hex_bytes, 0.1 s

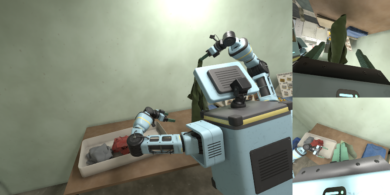R 393 193 1061, -56 62 55, 68 -4 73, 2. L 135 615 973, 83 46 31, -35 0 94, 100. Base. Camera 906, -4 40 92, 100 9 0

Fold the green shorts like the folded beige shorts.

8057FC7FA80480179FFFF800800800800800800174800800800
